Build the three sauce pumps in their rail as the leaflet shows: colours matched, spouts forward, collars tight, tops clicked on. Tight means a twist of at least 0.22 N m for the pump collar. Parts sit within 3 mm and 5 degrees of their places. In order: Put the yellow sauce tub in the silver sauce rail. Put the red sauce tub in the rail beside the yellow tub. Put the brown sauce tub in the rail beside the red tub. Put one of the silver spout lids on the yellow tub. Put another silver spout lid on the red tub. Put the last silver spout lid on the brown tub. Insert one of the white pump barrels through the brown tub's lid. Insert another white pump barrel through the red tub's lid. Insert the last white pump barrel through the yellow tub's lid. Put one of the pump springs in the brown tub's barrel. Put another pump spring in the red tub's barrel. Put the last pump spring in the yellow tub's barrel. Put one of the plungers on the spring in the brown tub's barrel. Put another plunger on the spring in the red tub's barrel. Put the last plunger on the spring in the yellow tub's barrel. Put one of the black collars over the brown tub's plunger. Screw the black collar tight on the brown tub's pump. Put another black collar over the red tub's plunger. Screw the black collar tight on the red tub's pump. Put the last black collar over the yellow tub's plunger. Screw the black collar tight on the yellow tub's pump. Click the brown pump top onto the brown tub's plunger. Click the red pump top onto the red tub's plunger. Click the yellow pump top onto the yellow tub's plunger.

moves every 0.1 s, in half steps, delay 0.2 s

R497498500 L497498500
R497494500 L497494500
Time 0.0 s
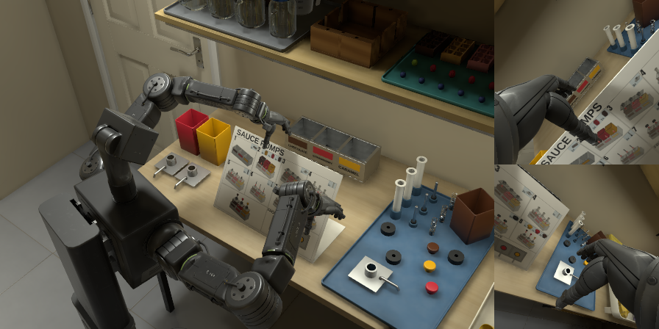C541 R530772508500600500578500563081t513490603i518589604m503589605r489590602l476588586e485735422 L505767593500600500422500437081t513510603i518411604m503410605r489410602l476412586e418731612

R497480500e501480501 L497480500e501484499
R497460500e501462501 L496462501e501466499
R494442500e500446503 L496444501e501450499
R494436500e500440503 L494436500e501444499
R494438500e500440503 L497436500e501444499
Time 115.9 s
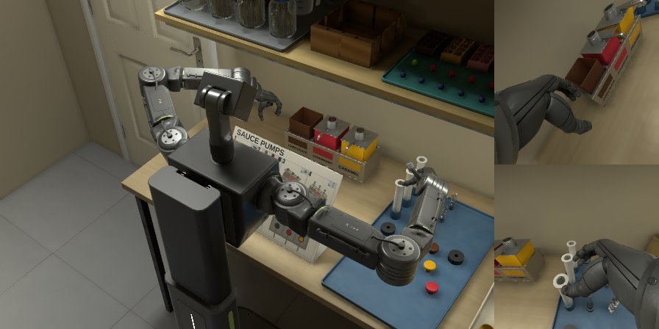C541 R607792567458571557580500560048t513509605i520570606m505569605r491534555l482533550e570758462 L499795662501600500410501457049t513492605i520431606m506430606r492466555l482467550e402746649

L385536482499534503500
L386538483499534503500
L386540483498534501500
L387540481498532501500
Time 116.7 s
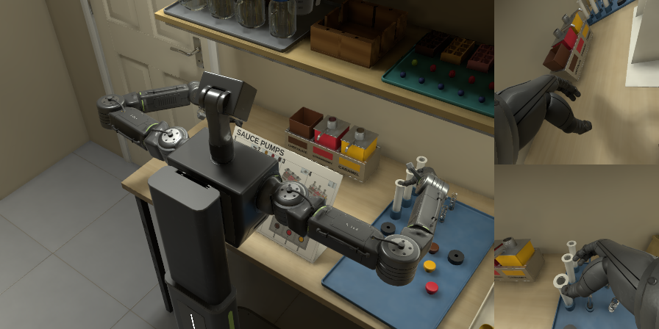C541 R607792567458571557580500560048t513509605i520570606m505569605r491534555l482533550e570758462 L461807656501600500400501491049t513492605i520431606m506430606r492466555l482467550e369758627

L399532455498506501500e450530399
L403534445498494501500e451528385
L407536441498488501500e458524376
L420540443499486503500e468516386
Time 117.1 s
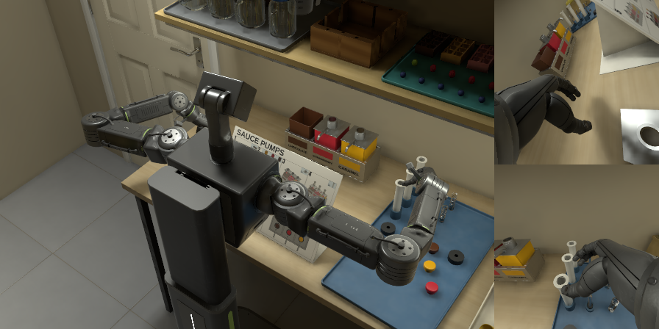C541 R606792567458571557580500560048t513509605i520570606m505569605r491534555l482533550e570758462 L443813651501600501400501503049t513492605i520431606m506430606r492466555l482467550e359764611

L438544450499488503500e480510410
L460544463
L479540475
L490526487
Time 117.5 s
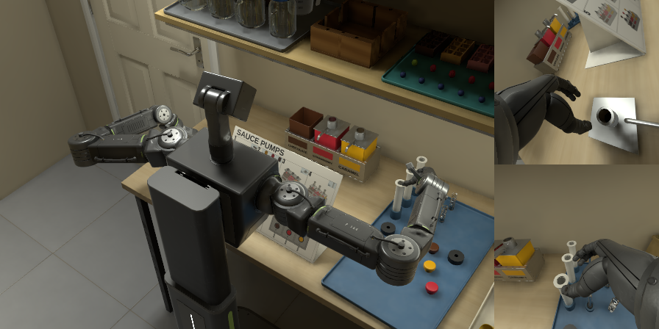C541 R606792567458571557580500560048t513509605i520570606m505569605r491534555l482533550e570758462 L429819641501600500400501496049t513492605i520431606m506430606r492466555l482467550e353767592

hold
hold
hold
hold
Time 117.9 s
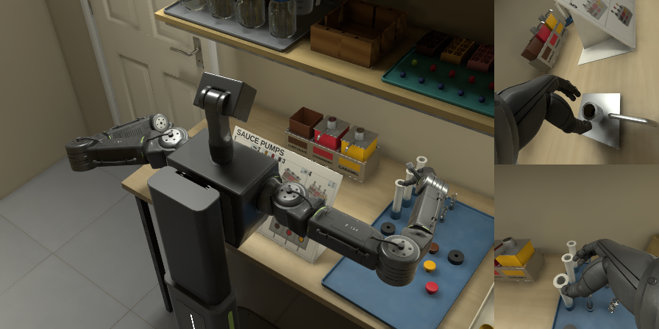C541 R606792567458571557580500560048t513509605i520570606m505569605r491534555l482533550e570759462 L427825638500600500400500495049t513492605i520431606m506430606r492466555l482467550e353768588

hold
hold
L502500499
hold
L502500499
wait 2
L500506500
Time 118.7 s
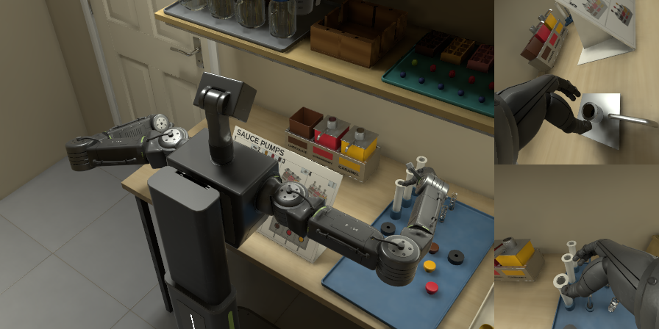C541 R606792567458571557580500560048t513509605i520570606m505569605r491534555l482533550e570759462 L427825638500600500400500494049t513492605i520431606m506430606r492466555l482467550e353768588

L500514500500498500500
L501524497
L501530497
L501532497
L499530498
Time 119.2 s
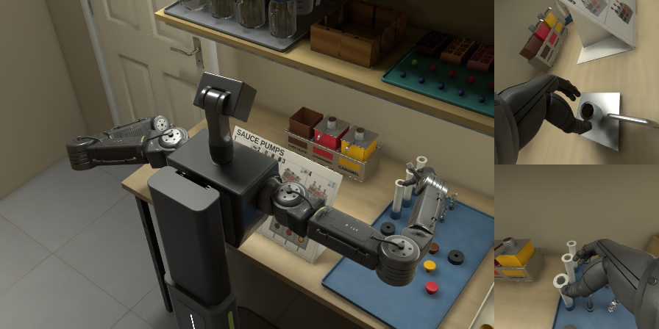C541 R606792567458571557580500560048t513509605i520570606m505569605r491534555l482533550e570759462 L427827638500600500400500494049t513492605i520431606m506430606r492466555l482467550e353767589

L499524498e501508502
L499516498
L499508498
hold
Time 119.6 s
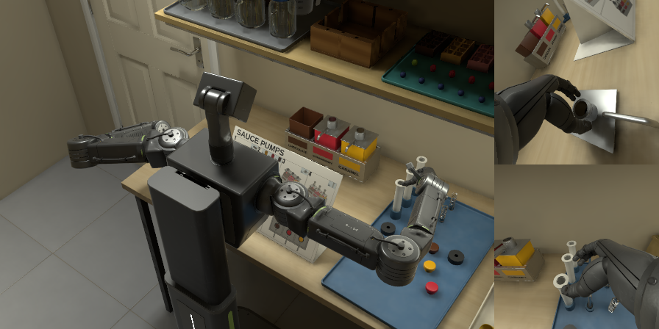C541 R606792567458571557580500560048t513509605i520570606m505569605r491534555l482533550e570759462 L427832638500600500400500494049t513492605i520431606m506430606r492466555l482467550e353768590

hold
L499500498
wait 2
Lt500495500i500504500m500505500
hold
Lt500495500i500505500m500505500
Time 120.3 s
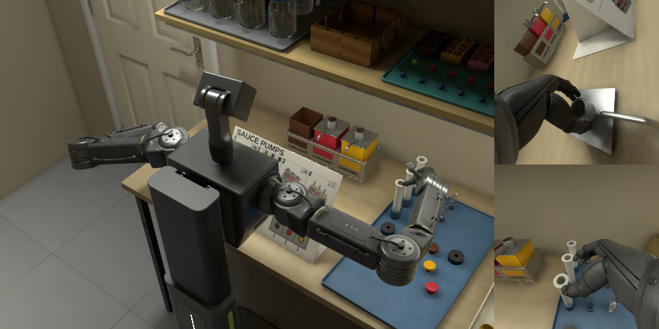C541 R606792567458571557580500560048t513509605i520570606m505569605r491534555l482533550e570758462 L427833638500600500400500494049t513492605i520431606m506430606r492466555l482467550e353768590

Lt500496500i500505500m500506500
Lt500496500i500506500m500506500
Lt500501500i500506500m500506500
Li500506500m500506500
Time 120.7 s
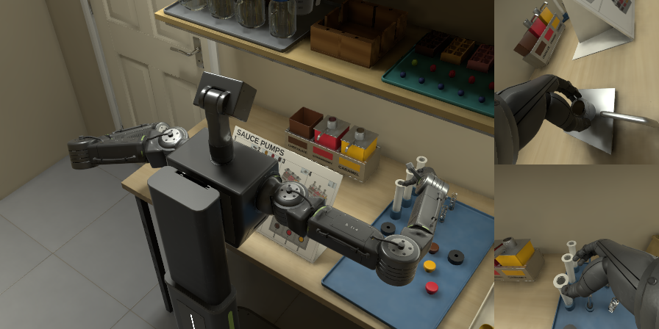C541 R606792567458571557580500560048t513509605i520570606m505569605r491534555l482533550e570758462 L427833638500600500400500494038t513487605i520436606m506437606r492466555l482467550e353768590

Li500506500m500506500
Lt500493499i500503499m499503499
Lt501481497i499506498m499506497r500500498l500500498
Lt502471492i498510496m499509495
